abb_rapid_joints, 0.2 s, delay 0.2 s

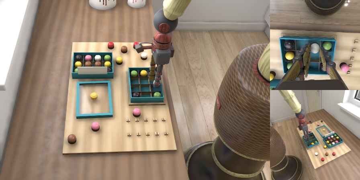R joints 7 15 34 112 1 19 160, 459 -52 863, 0 0 -100, -20 98 0, 27. Torso joints 259. Base. Camera 572 798 1722, -3 -68 -74, -100 -4 7
MoveAbsJ [7.2,15.4,34.1,111.7,0.9,18.7,160.5], vmax, fine, tool0;
g_MoveTo 26.8;
Set_torso [259.3];
Set_base [0.0,0.0,0.0];

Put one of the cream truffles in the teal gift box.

MoveAbsJ [7.2,18.2,35.4,110.1,0.8,16.3,160.5], vmax, fine, tool0;
g_MoveTo 41.8;
Set_base [0.1,-0.2,0.0];
